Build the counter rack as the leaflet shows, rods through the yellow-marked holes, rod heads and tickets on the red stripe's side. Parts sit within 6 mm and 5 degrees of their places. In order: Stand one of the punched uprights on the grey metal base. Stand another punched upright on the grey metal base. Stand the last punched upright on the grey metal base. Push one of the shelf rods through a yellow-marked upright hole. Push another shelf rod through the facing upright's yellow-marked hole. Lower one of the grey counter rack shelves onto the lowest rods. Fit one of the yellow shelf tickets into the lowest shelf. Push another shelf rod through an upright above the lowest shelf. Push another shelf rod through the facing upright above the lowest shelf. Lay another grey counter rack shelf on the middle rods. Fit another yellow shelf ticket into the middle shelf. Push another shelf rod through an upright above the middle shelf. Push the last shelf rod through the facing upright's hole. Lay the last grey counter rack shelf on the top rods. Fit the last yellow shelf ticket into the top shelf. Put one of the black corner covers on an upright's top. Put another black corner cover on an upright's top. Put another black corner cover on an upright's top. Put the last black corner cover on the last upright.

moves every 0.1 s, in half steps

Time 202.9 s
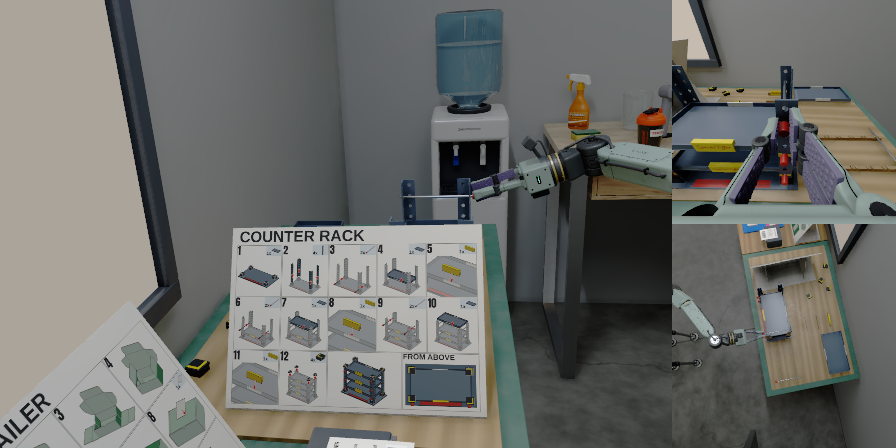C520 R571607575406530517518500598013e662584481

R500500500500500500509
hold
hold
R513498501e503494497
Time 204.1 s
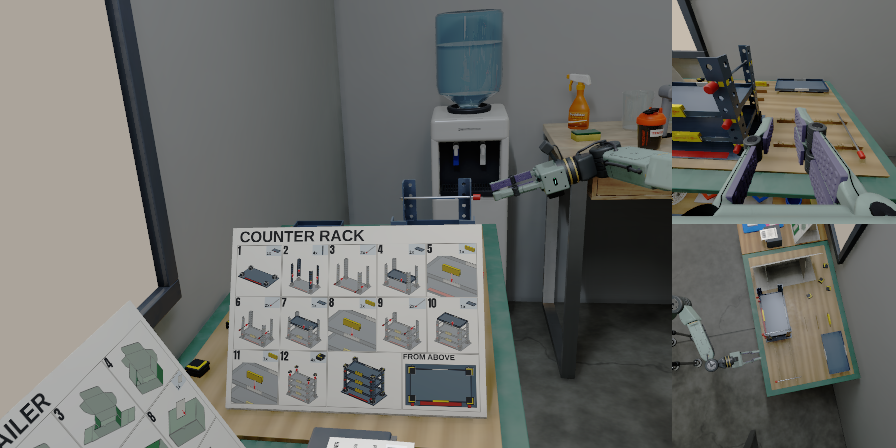C520 R588617603405529514515501599027e656587502

R507552609e492530613
R504558606498502501500e503514609
R498562602500504500500e510514600
R495562599501504497500e517514601
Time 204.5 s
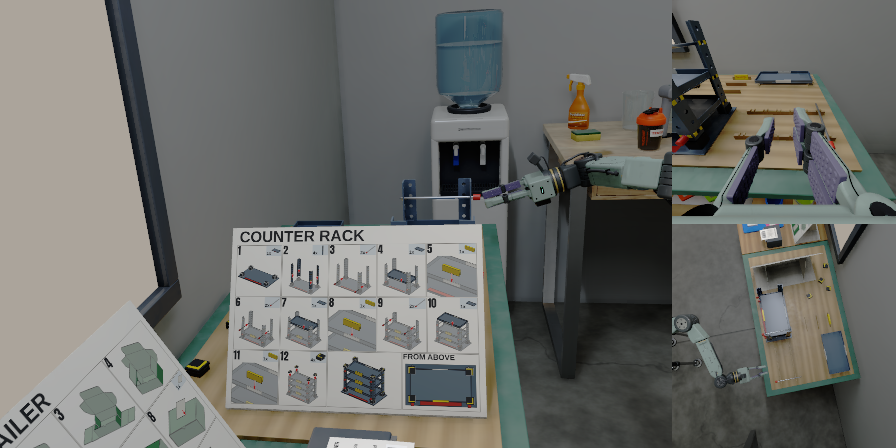C520 R588630626405529514516502599024e656592527

R494566597503504497500e522524597
R494560593503506497500e526522593
R495552578e528524579
R495536558502504499500
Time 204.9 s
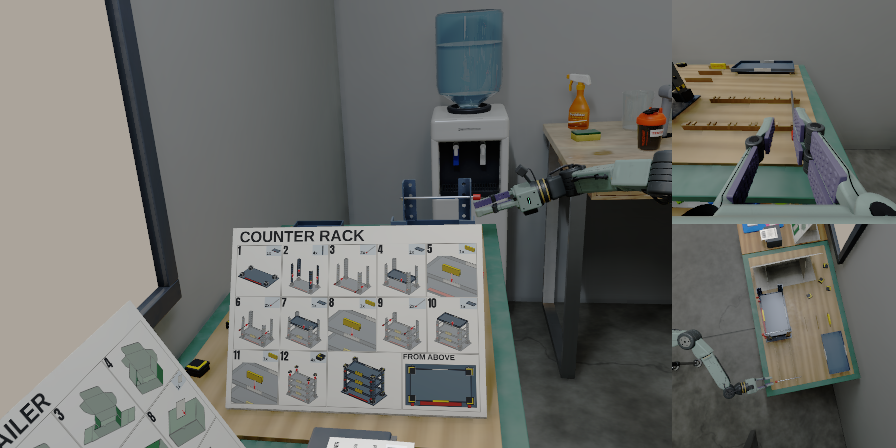C520 R587641643406530517518501598024e661597548

R499524535
R497510514
R499502503
hold
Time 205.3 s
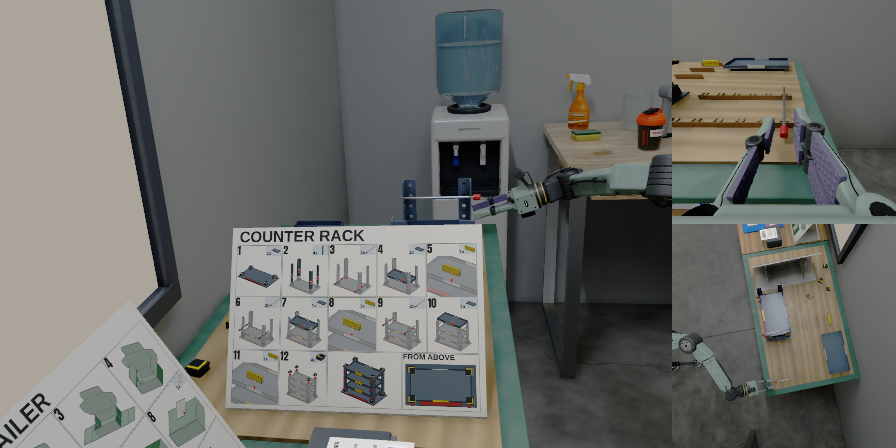C520 R587644648406530518519500598024e663600552

hold
hold
hold
R492512501500500500503
R486524503
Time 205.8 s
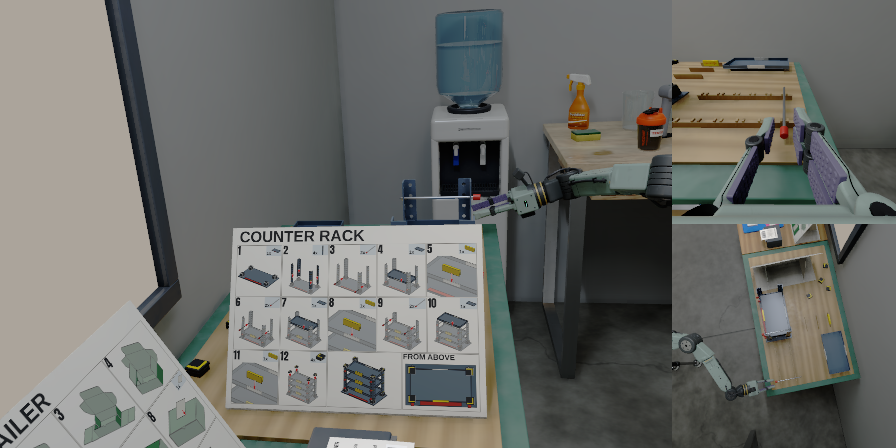C520 R586644648406530518519500598024e663601552

R484528504
R486524502499500498496
R487518501
R492514501
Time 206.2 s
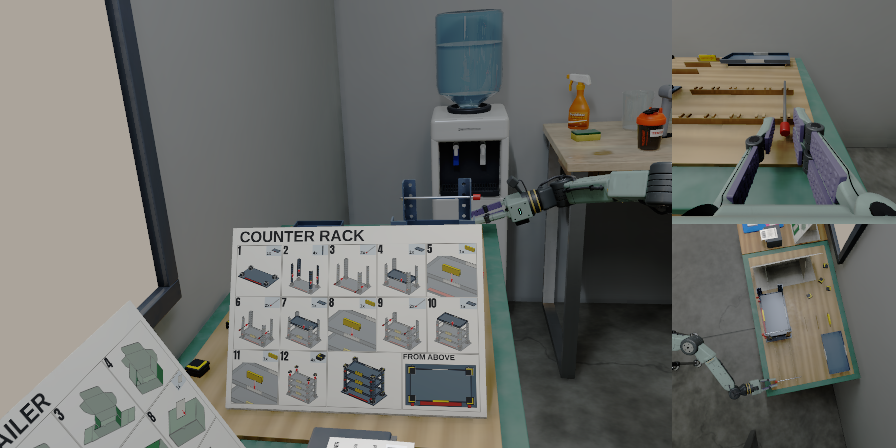C520 R583650648407531518519500598023e664605554

R496510501
R496504501
hold
hold
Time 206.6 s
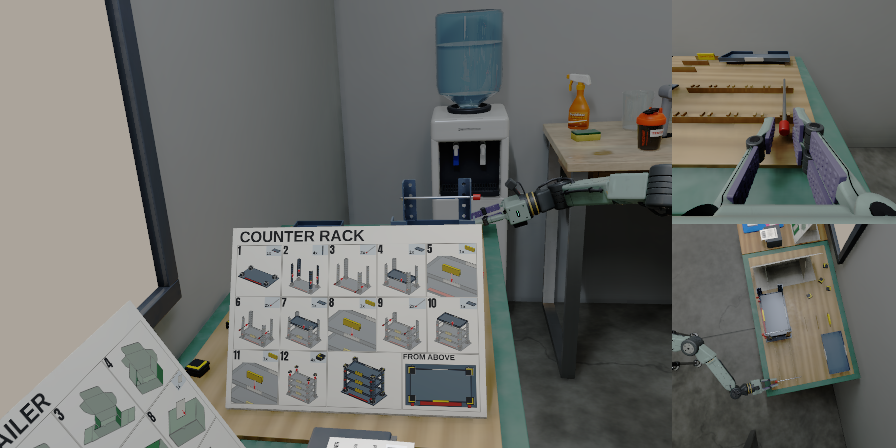C520 R582651649407531518519500598023e664606555

R500502500500500500477
hold
R500500500
hold
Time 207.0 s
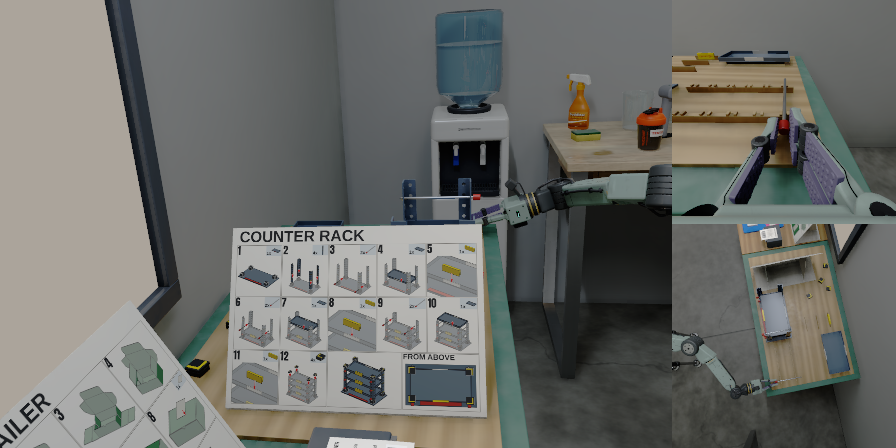C520 R582652649407531518519500598013e664606555

hold
hold
hold
hold
R506474493
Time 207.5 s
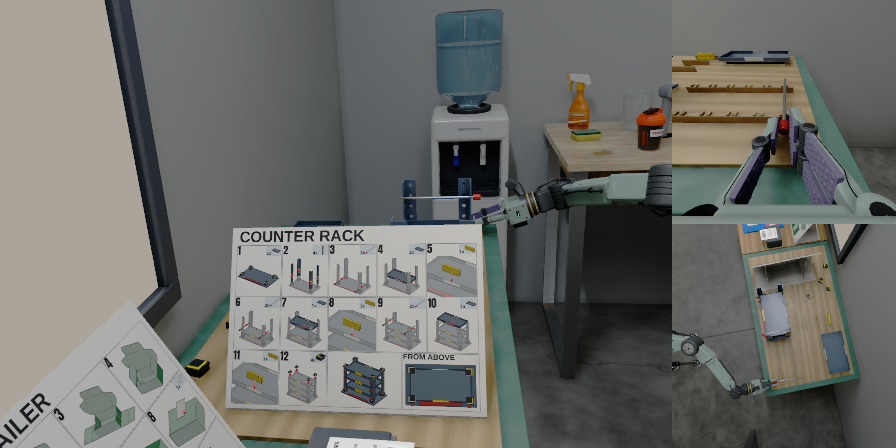C520 R582652649407531518519500598013e664606555

R510448483501502502500
R515434462501502502500
R520434438501502504500e475434426
R524434415501502504500
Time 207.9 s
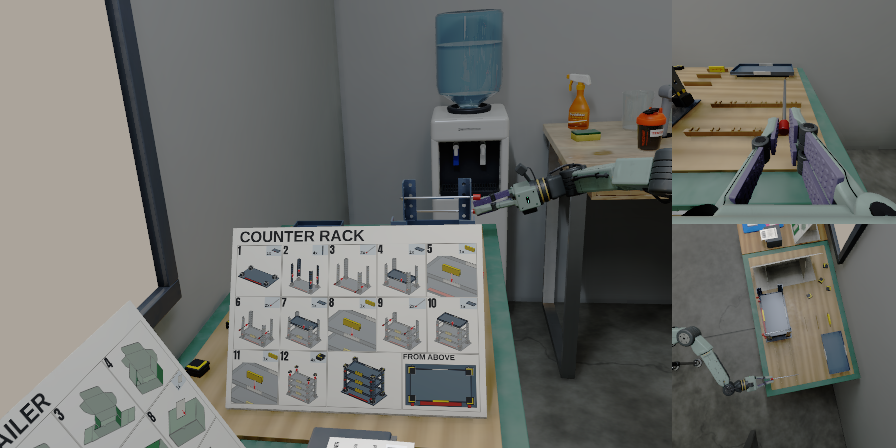C520 R586637639406529520521500598013e660595544

R525436402500504504500
R525432395500504504500
R526432397500502504500e502432392
R527432396500502504500e513430392
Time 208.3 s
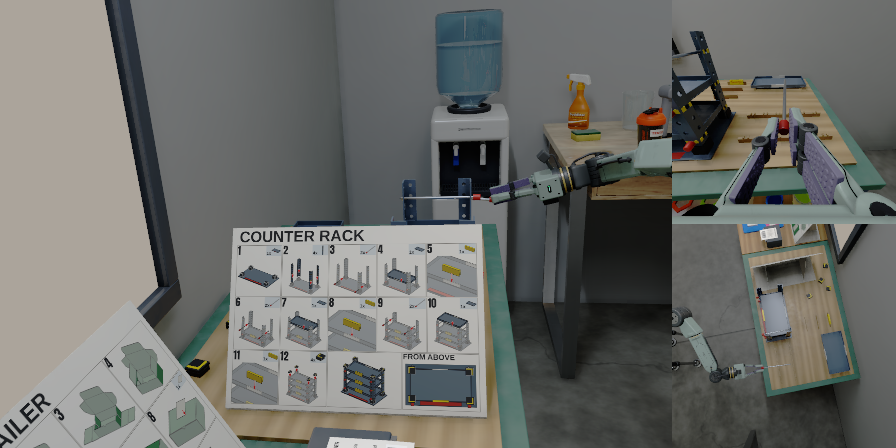C520 R592623616406526523524500597013e658580520

R529434396502504506500e511460383
R528434394502504506500e514484374
R527434394500502506500e518502374
R526432399500502506500e524516376
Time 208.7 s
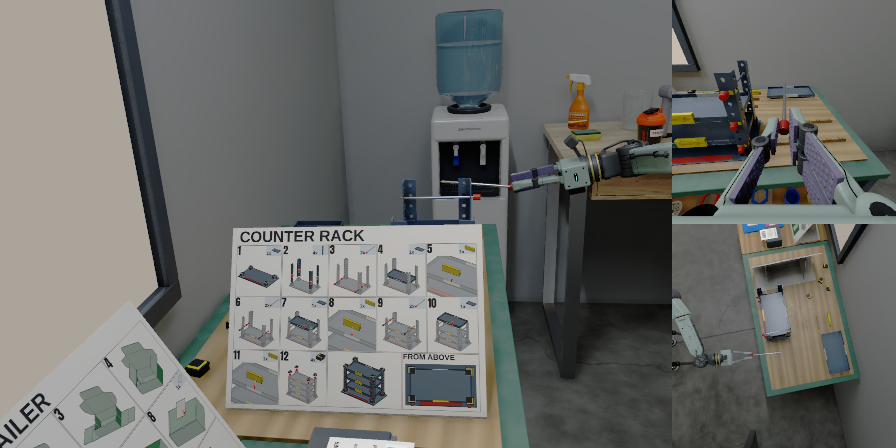C520 R598610596406522526527500596013e661575493

R526434397500504506500e538504379
R522442394e544512379
R521452390497502503500e553516384
R516470384496500501500e567506389
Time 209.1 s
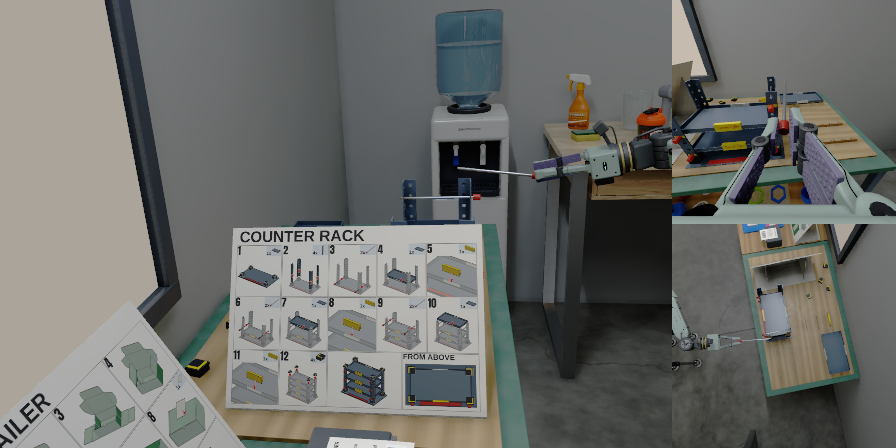C520 R604598574406520528529502596013e671577467

R510486380496498500500e580498394
R504500376495496498500e586502403
R498512376496494495500e589508410
R492520378500494494500e588520419
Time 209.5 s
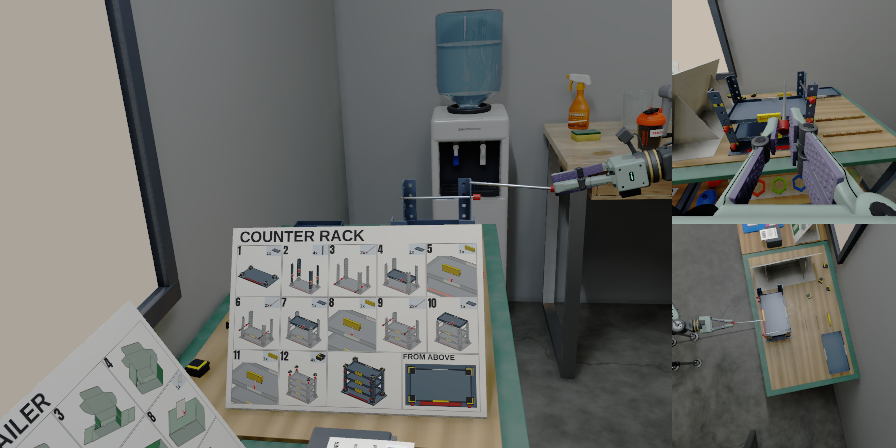C520 R605598544406523525527505596013e690578445

R491530381501494493500e586526431
R488534378501492493500e588524439
R488532384503492492500e583524449
R488530395503492492500e574520459
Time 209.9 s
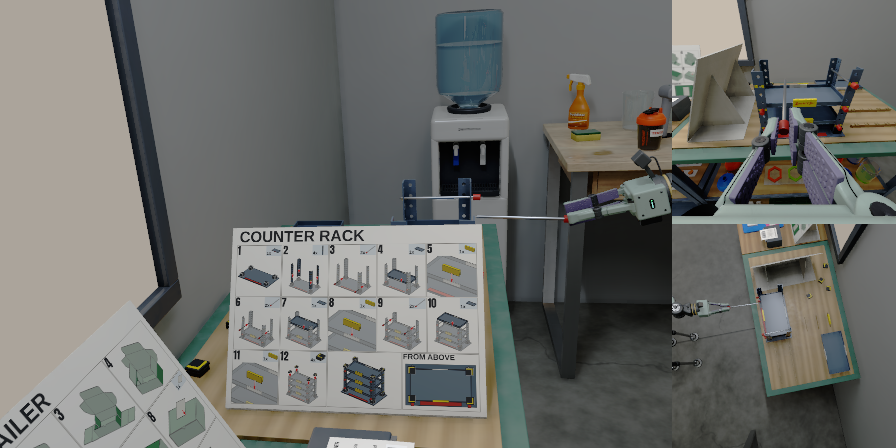C520 R603604521406527521522502597013e709583432

R490526409501494493500e562514471
R493516438500496496500e541504484
R496508469
R499504487499498498500
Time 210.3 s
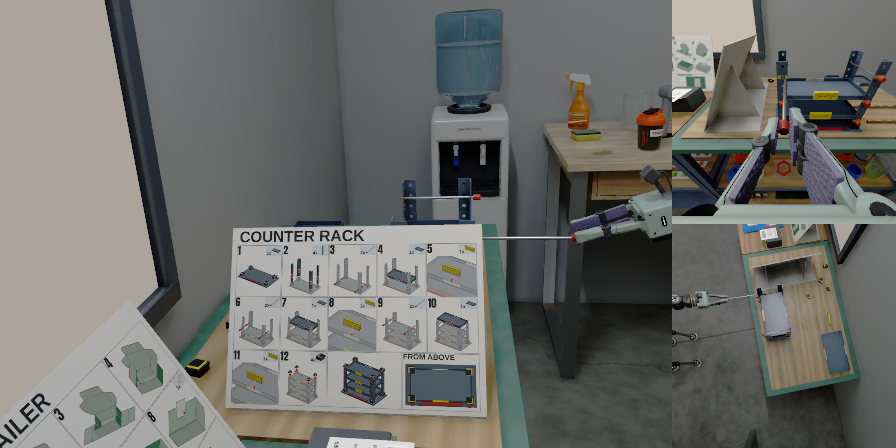C520 R601608507407531519520500598013e718585428

hold
hold
hold
hold
R498498501501498502500
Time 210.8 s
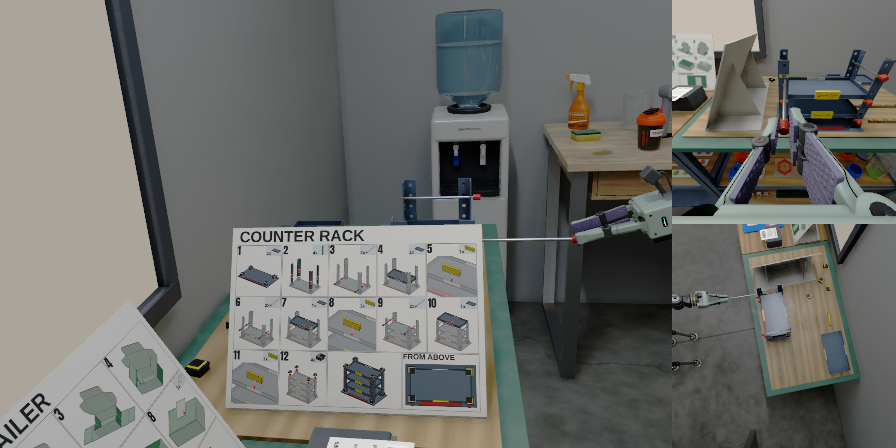C520 R601608506407531518519500598013e719585428

R494496500501498504500
R490496502501498504500
R490498502
R488500503
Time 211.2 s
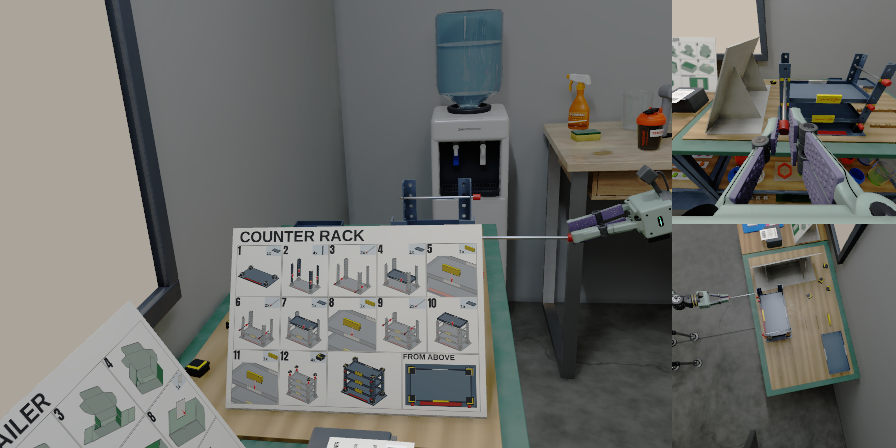C520 R600607507406529517518500598013e716586428

R488500503499500503500
R488500503
R488500503
R490500502
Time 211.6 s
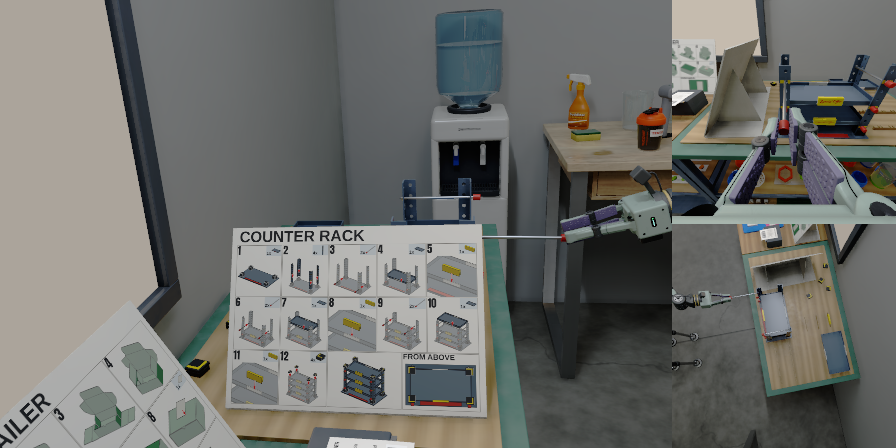C520 R597608507406528517518500598013e714588428

R490500502
R492500501e495492504
Re499492503
R500498500
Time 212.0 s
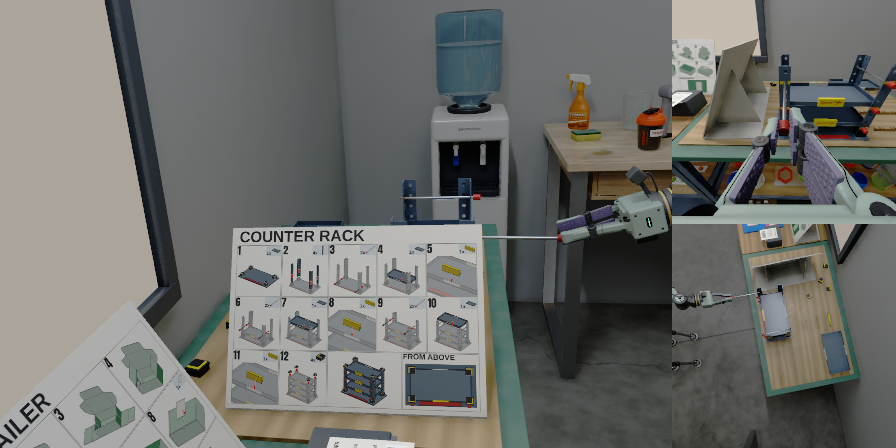C520 R595608507406528517518500598013e713587429

hold
hold
R476500505
R444500512
R422500516e438498529
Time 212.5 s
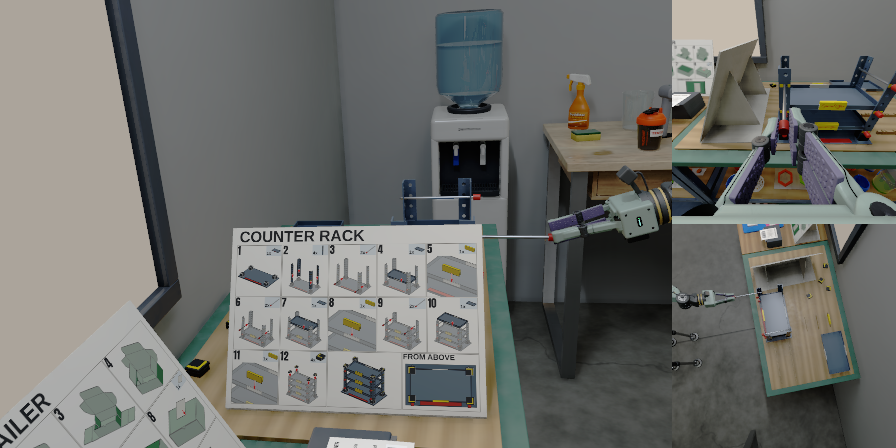C520 R589607509406528517518500598013e708587431

R414500517e436494534
R414498517
R416500516
R432500512e452502532
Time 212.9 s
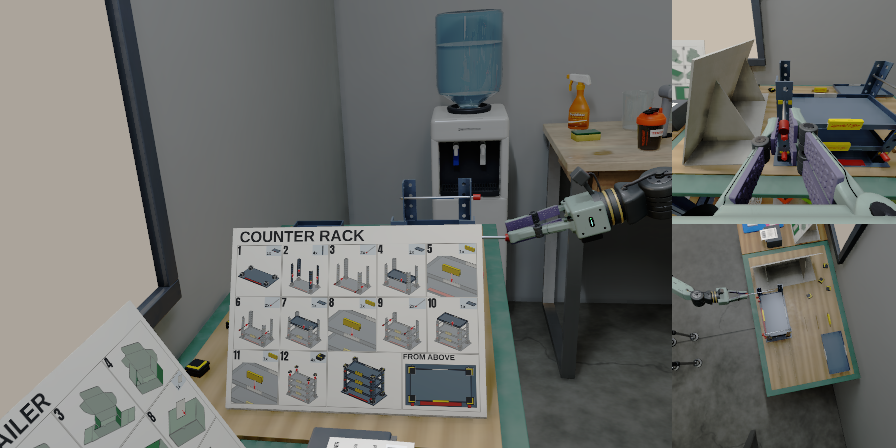C520 R571607512406529517518500598013e694587439

R454500508
R475498503
hold
hold
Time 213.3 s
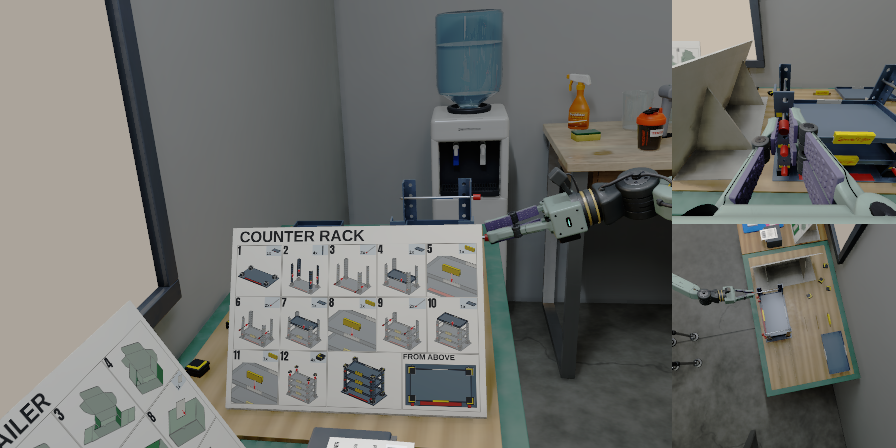C520 R564607513406529517518500598013e689587442

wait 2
R500500500
R498500501
R492500501
R490500502
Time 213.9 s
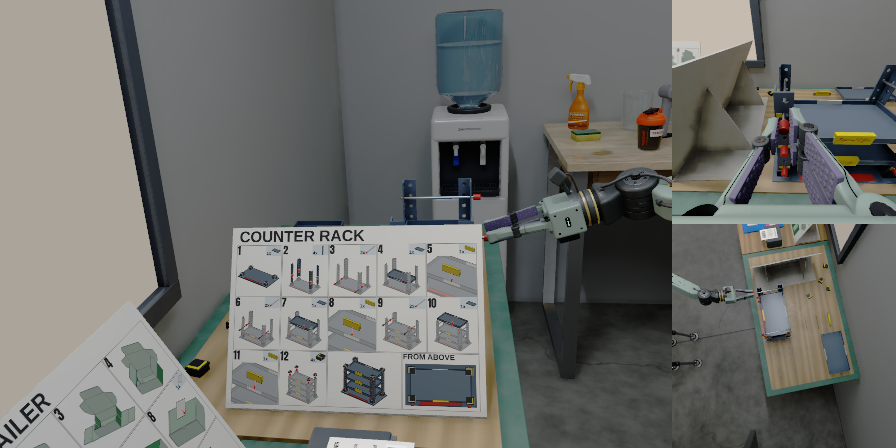C520 R563607513406528517518500598013e689587443

R490500502
R490500502
R488500503
R488500503
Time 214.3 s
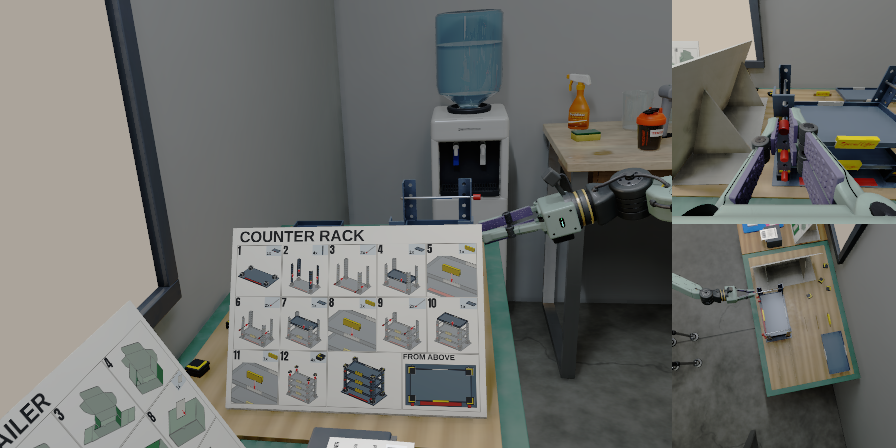C520 R561607514406528517518500598013e687588444

R488500503
R490498502
hold
hold
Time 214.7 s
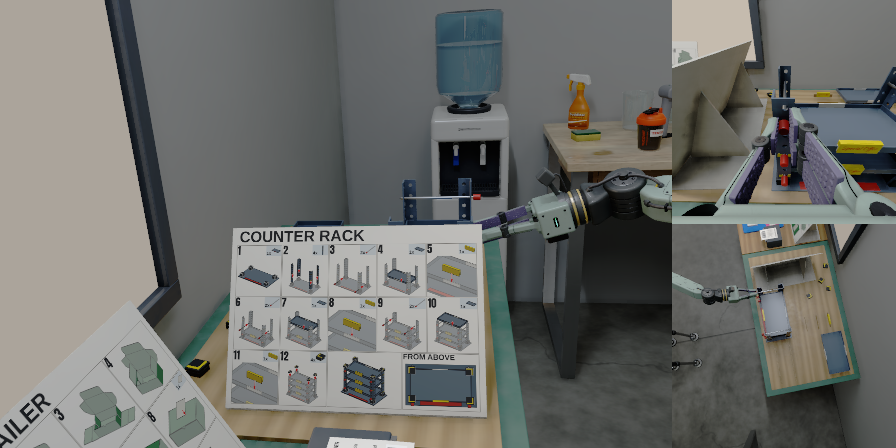C520 R559607514406528517518500598013e686588445

R500500500500500500514
R500500500500500500509
hold
hold
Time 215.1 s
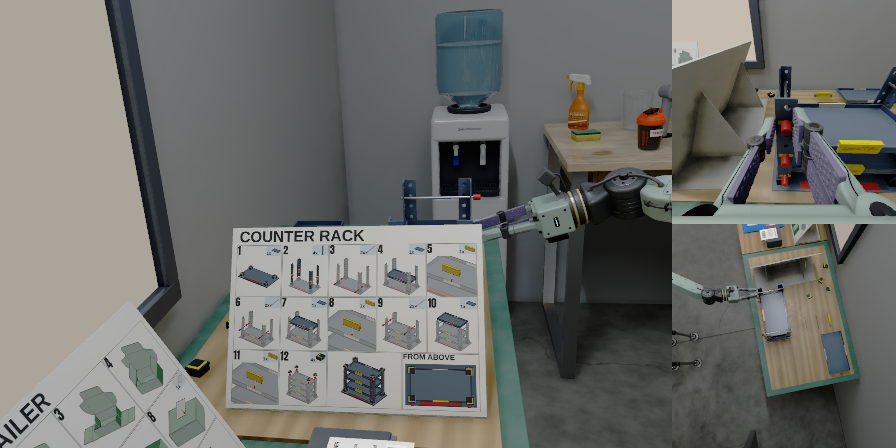C520 R559607514406528517518500598022e686588445

hold
R514496503499500498500
R537490507496502495500e521464494
R552486527487506488500e518436508
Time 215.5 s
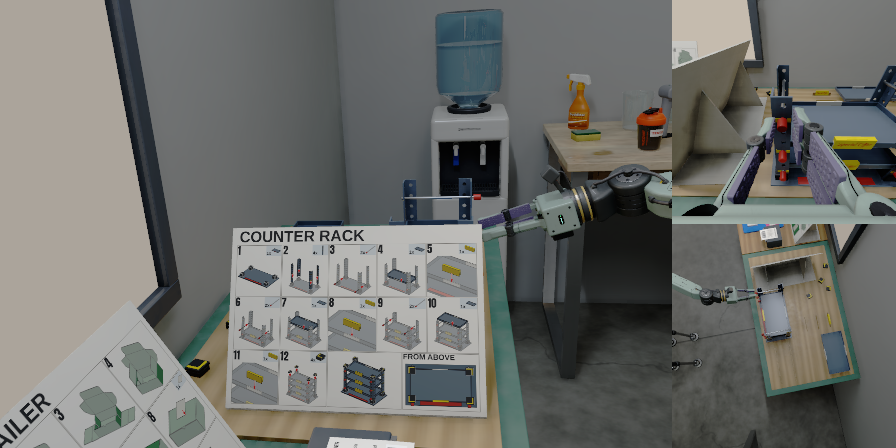C520 R561607515406530517518501598022e688585444

R554488554475508480505e501438523
R544492566471510477500e483460533
R529498557477508479500e477484529
R517500536486506486500e480496521
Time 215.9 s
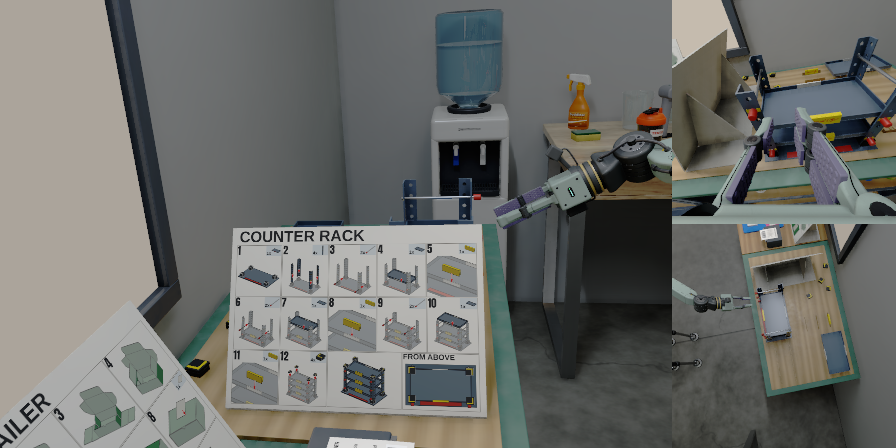C520 R572604527413546516526516595027e686576449

R509500516495504493497
hold
R499500498
hold
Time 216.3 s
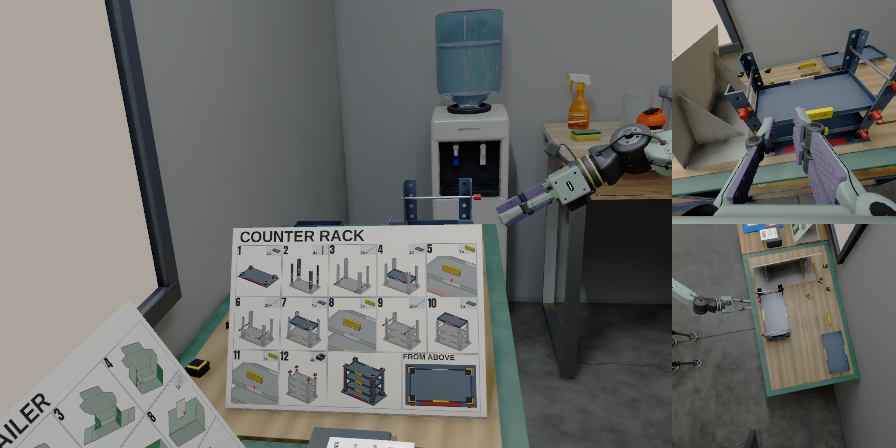C520 R573604529414549516528517595024e685576450

hold
hold
B503499500
B509498500
B517497500
